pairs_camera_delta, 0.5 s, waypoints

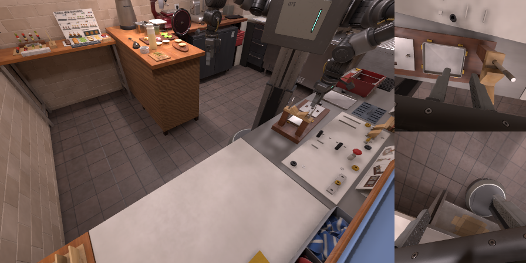R 77 -436 989, -1 71 71, 23 -69 69, 110. L 627 -151 871, 0 71 71, -82 41 -41, 34. Base. Camera 1580, 0 -70 -71

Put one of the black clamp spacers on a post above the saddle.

R: position x=-1 y=+0 z=+0 | L: position x=+73 y=+82 z=+34 rotation rx=+0.1 ry=+3.3 rz=+4.3 | base forward=+0 left=+0 turn_left=+0.0
